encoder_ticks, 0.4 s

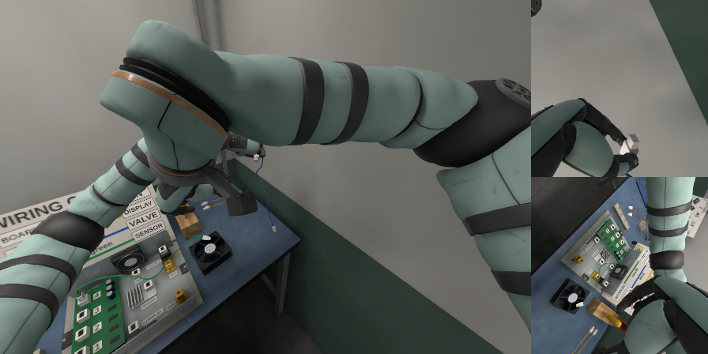R joints 119 27 -63 105 -121 97 139, 345 115 438, 65 -21 -73, -19 89 -42, 33, tips 13 8 104, 13 71 105, 6 36 63. L joints 70 43 -30 99 98 -72 -34, 563 43 413, 72 -22 -66, 18 97 -13, 4, tips 13 -27 104, 13 -50 105, 5 -38 53. Torso joints 296. Base. Camera 123 4 643, 82 3 -57, 3 -100 0
3401,2354,1336,3244,669,3150,3628,33,13,8,104,13,71,105,6,36,63,2847,2536,1703,3173,3162,1233,1659,4,13,-27,104,13,-50,105,5,-38,53,296,0,0,2048

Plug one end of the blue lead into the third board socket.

3401,2354,1336,3244,669,3150,3628,33,13,8,104,13,71,105,6,36,63,2917,2547,1774,3120,3358,1173,1466,0,15,-43,99,16,-33,98,5,-38,53,296,0,0,2048
